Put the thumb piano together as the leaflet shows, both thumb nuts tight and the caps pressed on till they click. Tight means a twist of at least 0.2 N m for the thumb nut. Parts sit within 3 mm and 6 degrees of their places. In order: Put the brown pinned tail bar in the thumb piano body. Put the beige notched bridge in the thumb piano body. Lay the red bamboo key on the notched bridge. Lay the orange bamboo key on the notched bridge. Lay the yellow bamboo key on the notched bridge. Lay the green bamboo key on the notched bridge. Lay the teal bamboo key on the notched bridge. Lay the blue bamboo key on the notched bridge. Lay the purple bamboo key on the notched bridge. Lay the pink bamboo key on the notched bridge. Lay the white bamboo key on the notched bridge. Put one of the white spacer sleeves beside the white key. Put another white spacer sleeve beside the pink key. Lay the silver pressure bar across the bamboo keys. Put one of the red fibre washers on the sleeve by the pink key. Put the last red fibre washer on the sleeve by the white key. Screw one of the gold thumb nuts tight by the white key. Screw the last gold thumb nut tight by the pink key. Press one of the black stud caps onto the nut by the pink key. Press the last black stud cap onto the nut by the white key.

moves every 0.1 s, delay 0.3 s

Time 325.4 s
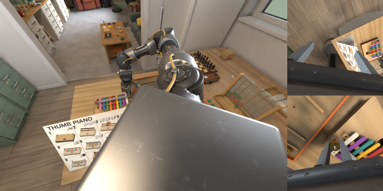C551 R473658379500600500467500406025e527562388 L358555266500600500541500591110e408497227 E434552

R500500500500519500500
R500500500500518500500
R501500500500518500500
R501500500500518500500
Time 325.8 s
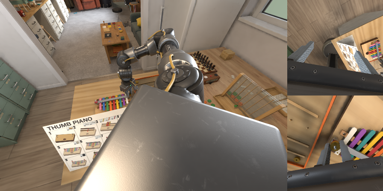C551 R473658379500600500443500418025e527563388 L358555266500600500541500591110e408497227 E434552

R500500500500518500500
R500500501500519500500
R500500501500519500500
R500500501500517500500e499497501
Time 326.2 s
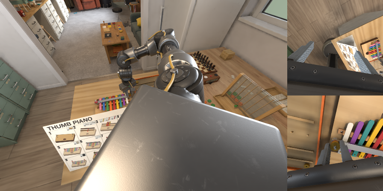C551 R473658379500600500423500436025e527563388 L358555266500600500541500591110e408497227 E434552

R500500500501511500500
hold
R500500500500500500506
hold
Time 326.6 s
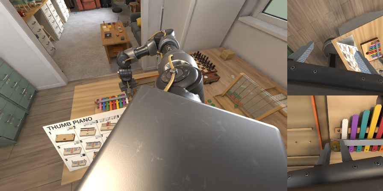C551 R473657379500600499409500458025e527563388 L358554266500600500541500591110e408497227 E434552

hold
hold
hold
R501500500500500500514
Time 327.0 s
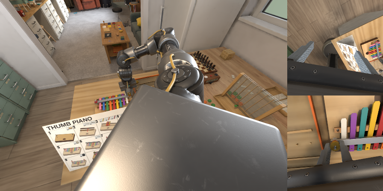C551 R473657379500600500408500461025e527562388 L358554266500600500541500591110e408497227 E434552

R501500500500500500512
hold
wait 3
R499499500
hold
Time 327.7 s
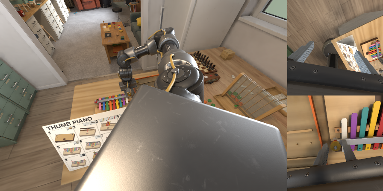C551 R473657379500600500408500461037e527562388 L358554266500600500541500591110e408497227 E434552

R500499499500497500500
R500499499500490500500
R500499500500477500500
R500500500500461500500
R500500500500450500500
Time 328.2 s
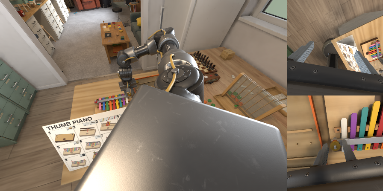C551 R473657379500600500408500460037e527562388 L358554266500600500541500591110e408497227 E434552

R500500500500446500500
R500500500500445500500
R500500499500445500500
R500500499500446500500e499496501
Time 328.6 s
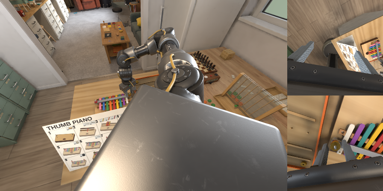C551 R473657379500600500439500421037e527562388 L358554266500600500541500591110e408497227 E434552

R500500500500446500500e499495501
R500499500500446500500e499497500
R500499500500445500500e500498500
R500500500500446500500e500499500
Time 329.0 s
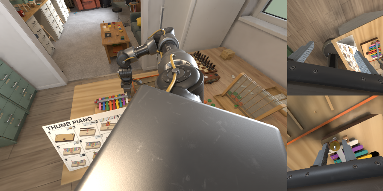C551 R473657379500600499504499400037e526561388 L358554266500600500541500591110e408497227 E434552

R500500500500446501500e500497501
R500500500500446501500
R500500500501446500500
R500499499501446500500
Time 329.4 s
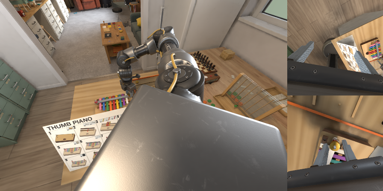C551 R473657379500600499580499440037e526561388 L358555266500600500541500591110e408497227 E434552

R500500499500445500500
R500500500500446500500
R500500500500446500500
R500500500500446500500e498496500
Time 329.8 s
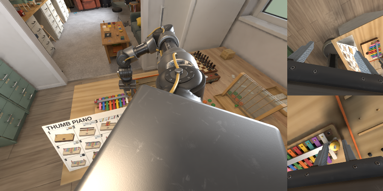C551 R473656379500600500599500514037e526559388 L358553266500600500541500591110e408496227 E434552

R501500500500446500500
R500499500500446500500
R501500499500446500500
R500500500500445500500
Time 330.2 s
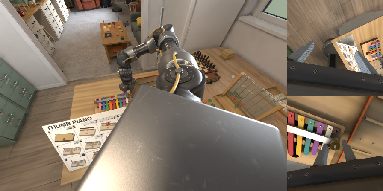C551 R473657379500600500560500580037e525559388 L358554266500600500541500591110e408497227 E434552

R500500500500446500500
R499499500500445500500
R499499499500445500500e498495501
R500499499500445500500
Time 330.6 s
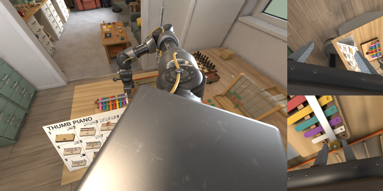C551 R473657379500600500486500599037e525559388 L358555266500600500541500591110e408497227 E434552

R500500500500446500500
R500500500500454500500
R500500500500469500500
R500500500500483500500
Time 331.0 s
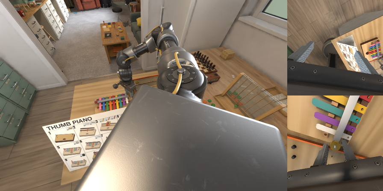C551 R473657379500600500420500560037e524557388 L358554266500600500541500591110e408497227 E434552

R500500500500493500500
hold
hold
hold
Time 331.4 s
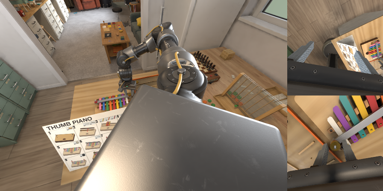C551 R473657379500600500401500514037e524557388 L358554266500600500541500591110e408497227 E434552

R500499500500500500496
hold
hold
R500500499500500500496
hold
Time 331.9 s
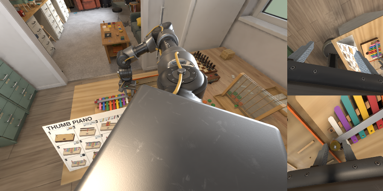C551 R473657379500600500401500513037e524557388 L358554266500600500541500591110e408497227 E434552

R501500500500500500496
hold
R501500500500500500496
hold
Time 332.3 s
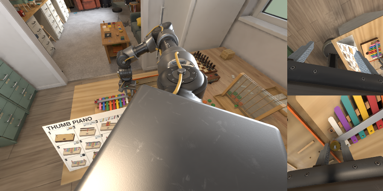C551 R473657379500600500401500513026e524557388 L358554266500600500541500591110e408497227 E434552

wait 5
R500500500500508500500
R500500500500516500500
R500500500500519500500
R500500500500519500500
R500500500500519500500
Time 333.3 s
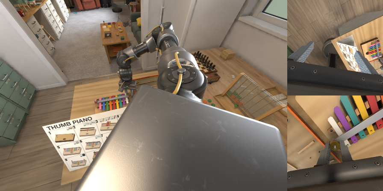C551 R473657379500600500401500516026e525557388 L358554266500600500541500591110e408497227 E434552

R500500500500520500500
R500500500500519500500
R500500500500519500500e499498500
R500500500500519500500e498498500
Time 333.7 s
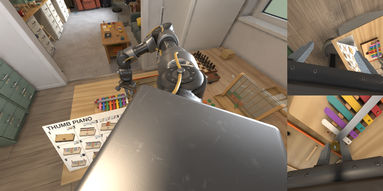C551 R473657379500600500410500543026e525557388 L358554266500600500541500591110e408497227 E434552

R500501500500519500500
R500501500500519500500
R500500500500519500500
R500500500500519500496
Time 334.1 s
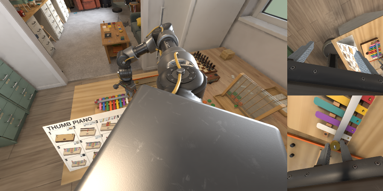C551 R473657379500600500425500566026e525558388 L358555266500600500541500591110e408497227 E434552

R500500500500519500500
R500500500500519500500
R500500500500519500500
R500500500500519500500
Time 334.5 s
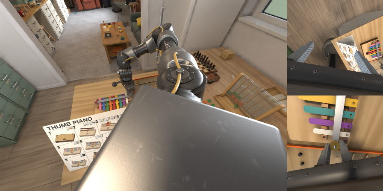C551 R473657379500600500446500584024e525558388 L358555266500600500541500591110e408497227 E434552

R500500500500519500500
R500500500500519500500
R500500500500519500500
R500501500500519500500
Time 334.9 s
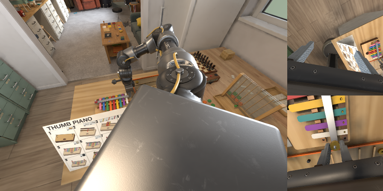C551 R473657379500600500472500596024e525559388 L358555266500600500541500591110e408497227 E434552

R500501500500517500500
R500501500500511500500
hold
hold
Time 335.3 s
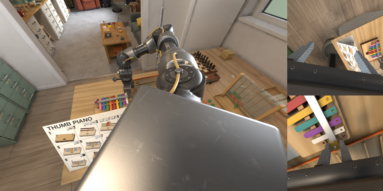C551 R473657379500600500499500600024e525559388 L358555266500600500541500591110e408497227 E434552

R500501500500500500500
hold
R500501500500501500500
R500500500500507500500
R500500500500514500500
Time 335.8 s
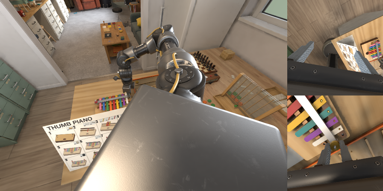C551 R473657379500600500510500600024e525559388 L358555266500600500541500591110e408497227 E434552

R500500500500518500500
R500500501500519500500e498498500
R500500500500519500500e498496501
R500500500500519500500e499499500
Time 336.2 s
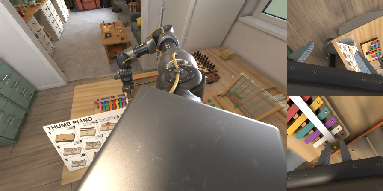C551 R473657379500600500520500598024e525559388 L358555266500600500541500591110e408497227 E434552

R500500500500519500500
R500500501500519500500
R500500501500519500500
R500500501500520500500
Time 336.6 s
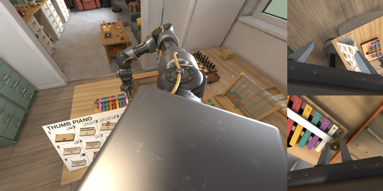C551 R473657380500600500546500589024e525558388 L358554266500600500541500591110e408497227 E434552

R500500501500520500500
R500500501500519500500
R499500501500519500500
R499500501500519500500
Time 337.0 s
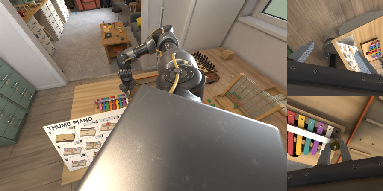C551 R473658380500600500569500572024e525560388 L358555266500600500541500591110e408497227 E434552

R500500501501519500500
R500500501501519500500
R500500501500519500500
R500500501500519500500
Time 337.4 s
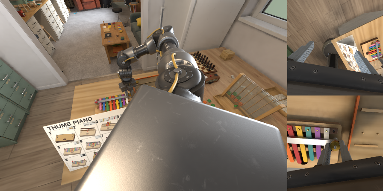C551 R473658380500600499586500550024e525560388 L358555266500600500541500591110e407497227 E434552

R500500501500519500500
R500500501500517500500
R500500501501511500500
hold
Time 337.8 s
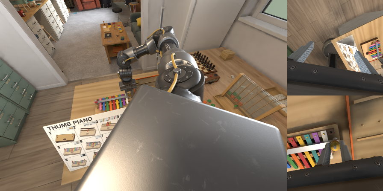C551 R473658380500600500597500525024e526561388 L358555266500600500541500591110e408497227 E434552

hold
R500500501500500500500
hold
hold
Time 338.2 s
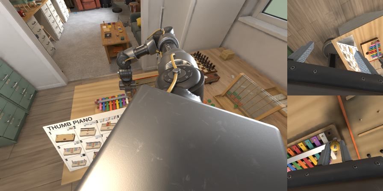C551 R473658380500600500600500508024e526561388 L358555266500600500541500591110e408497227 E434552

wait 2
R500500501500507500500
R500500501500515500500
R500500501500519500500
R500500501500519500500e499497501
R500500501500519500500
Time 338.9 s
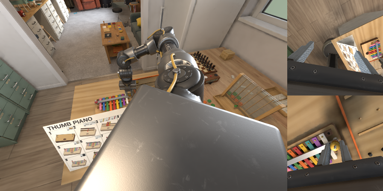C551 R473658380500600500600500501024e526561388 L358555266500600500541500591110e408497227 E434552

R500500501500519500500
R500500501500519500500
R500500501501519500500
R500500501501519500500
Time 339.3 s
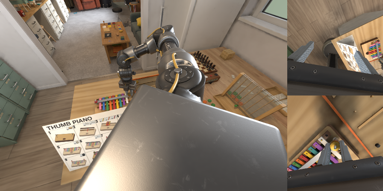C551 R473657380500600499596500473024e526560388 L358554266500600500541500591110e408497227 E434552

R500500501500519500500
R500500501500519500500
R500500501500519500500
R500499500500519500500
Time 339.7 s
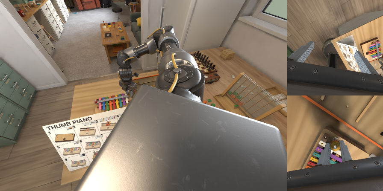C551 R473657380500600500585500448024e526560388 L358554266500600500541500591110e408497227 E434552

R501499500500519500500
R501500500500519500500
R501500500500519500500
R501500500500519500500
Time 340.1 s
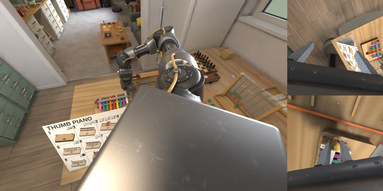C551 R473657380500600500567500426024e526560388 L358554266500600500541500591110e408497227 E434552

R501500500500519500500
R501500500500518500500
R501499500500518499500
R501499500500511499500
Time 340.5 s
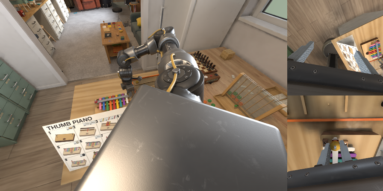C551 R473657380500600500544500410024e527561388 L358554266500600500541500591110e408497227 E434552

R501499500500504500500
hold
hold
R501500500500507500500
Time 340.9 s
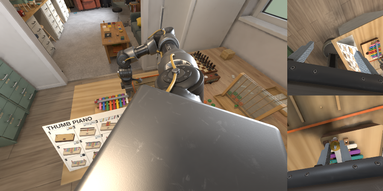C551 R473657379500600500525500403024e527561388 L358554266500600500541500591110e408497227 E434552

R501500500500515500500
R501500500500519500500e498497500
R501499500500519500500
R501499500500519499500
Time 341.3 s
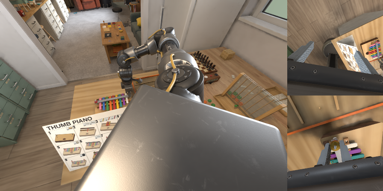C551 R473657380500600500518500402024e527561388 L358554266500600500541500591110e408497227 E434552

R501499499500519499500
R501499499500519500500
R501499499500519500500
R501499499500519500500
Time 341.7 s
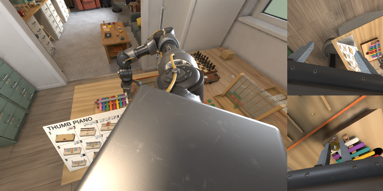C551 R473658379500600500490500400024e527561388 L358555266500600500541500591110e408497227 E434552

R500499499500519500500
R500499499500519500500
R500499499500519500500
R501499499500519500500
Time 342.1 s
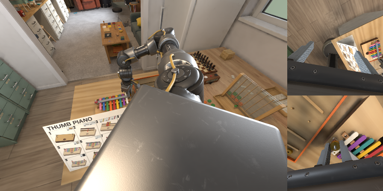C551 R473658379500600500463500407024e527562388 L358555266500600500541500591110e408497227 E434552

R501499499500519500500
R501499499500519500500
R500499499500519500500
R500499499500519500500
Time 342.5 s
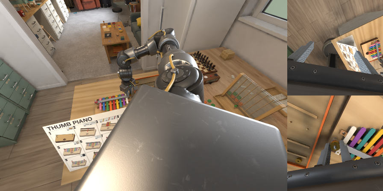C551 R473658379500600500439500421024e527562387 L358555266500600500541500591110e408497227 E434552

R500499499500519500500
R500499499500519500500
R500499499500518500500
R500499499500511500500
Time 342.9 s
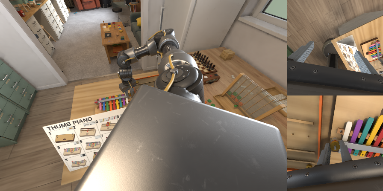C551 R473658379500600500419500441024e527563387 L358555266500600500541500591110e408497227 E434552

hold
hold
R500499499500500500515
R500499499500500500513
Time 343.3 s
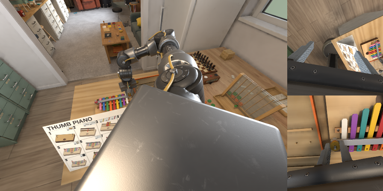C551 R473658379500600500409500458024e527563387 L358555266500600500541500591110e408497227 E434552

hold
hold
hold
hold
R500499500500499500500
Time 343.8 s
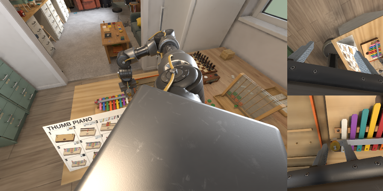C551 R473658379500600500409500459039e527563387 L358555266500600500541500591110e408497227 E434552

R500499500500493500500
R501499500500484500500
R501500500500469500500e498496501
R500500500500455500500
R499500500500447500500
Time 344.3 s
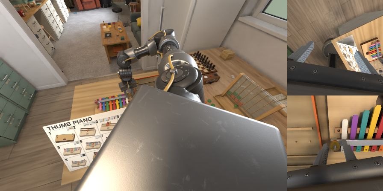C551 R473657379500600500411500455037e527563387 L358555266500600500541500591110e408497227 E434552

R500500500500446500500
R500500500500446500500
R501499500500446500500
R501499500500446500500
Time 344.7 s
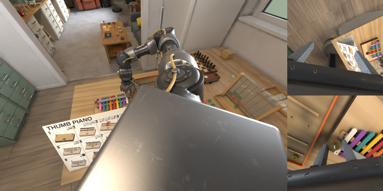C551 R473657379499600500450500413037e527561388 L358554266500600500541500591110e408497227 E434552

R500500500500446500500e497495501
R500500500501445500500
R499500500501446500500
R500500499500447500500
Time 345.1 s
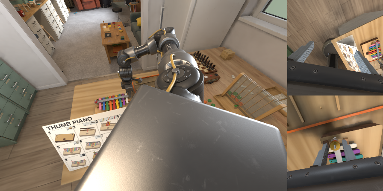C551 R473657379500600499535499406037e527561388 L358554266500600500541500591110e408497227 E434552

R500500499500445500500
R500499500500445500500
R500499500500446500500
R500499500500447500500
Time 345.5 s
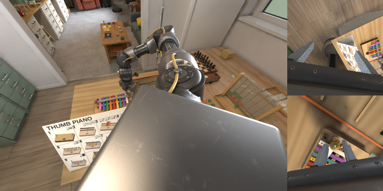C551 R473657379500600500586500450037e526560388 L358554266500600500541500591110e408497227 E434552

R500500500500446500500e498496500
R500500500500446500500e498496500
R500500499500445500500e499496501
R501500499500446500500e500498501
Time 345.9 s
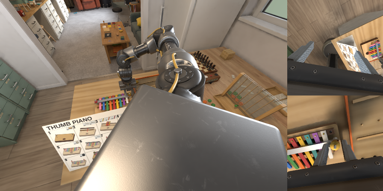C551 R473656379500600500594500535037e526560388 L358554266500600500541500591110e408497227 E434552

R500499500500446501500e501498500
R500500500500446501500e500498500
R500501500500446500500
R500500499500447500500
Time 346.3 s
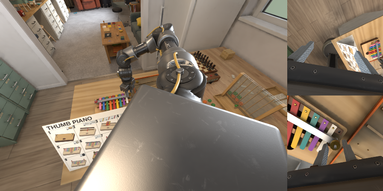C551 R473656379500600500541500591037e525558388 L358554266500600500541500591110e408497227 E434552

R500499499500446500500
R500500500500445500500
R500500500500445500500
R500500500500446500500
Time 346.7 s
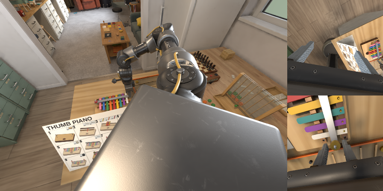C551 R473657379500600500465500594037e525558388 L358554266500600500541500591110e408497227 E434552

R500499500500448500500e498496500
R500499500500461500500e498496500
R500500500500476500500e499498500
R500501500500489500500e500500500
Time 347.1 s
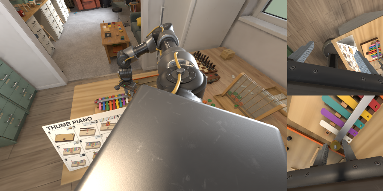C551 R473657379500600500409500541037e525558388 L358554266500600500541500591110e408497227 E434552

R500500500e500500500
Re500500500
R500499500500500500500
R500499500
